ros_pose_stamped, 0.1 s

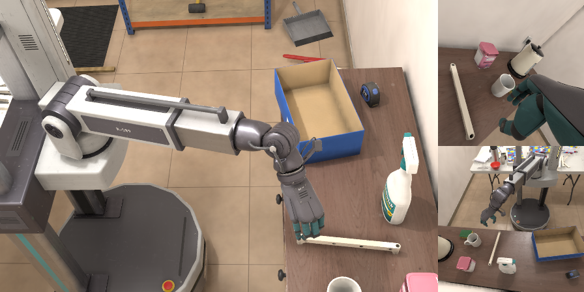R 669 -308 186, -1 0 -100, 45 -89 0, 37, tips 15 22 122, 21 73 123, 4 74 123, -12 75 120, -28 76 107. Camera 582 -917 1278, -10 61 -79, 99 5 -9
pose: {position: {x: 0.6692, y: -0.3081, z: 0.1858}, orientation: {x: -0.972, y: -0.234, z: 0.004, w: 0.001}}
gripper: {position: 0.0369}
thumb: {thumb_x: 0.0153, thumb_y: 0.0216, thumb_z: 0.1221}
index: {index_x: 0.0209, index_y: 0.0734, index_z: 0.1227}
middle: {middle_x: 0.0040, middle_y: 0.0735, middle_z: 0.1225}
ring: {ring_x: -0.0125, ring_y: 0.0752, ring_z: 0.1198}
little: {little_x: -0.0277, little_y: 0.0757, little_z: 0.1074}

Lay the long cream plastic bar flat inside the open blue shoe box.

pose: {position: {x: 0.7090, y: -0.2941, z: 0.1539}, orientation: {x: -0.988, y: -0.152, z: 0.003, w: 0.001}}
gripper: {position: 0.0381}
thumb: {thumb_x: 0.0153, thumb_y: 0.0209, thumb_z: 0.1226}
index: {index_x: 0.0209, index_y: 0.0743, index_z: 0.1228}
middle: {middle_x: 0.0040, middle_y: 0.0740, middle_z: 0.1227}
ring: {ring_x: -0.0125, ring_y: 0.0750, ring_z: 0.1198}
little: {little_x: -0.0277, little_y: 0.0768, little_z: 0.1074}
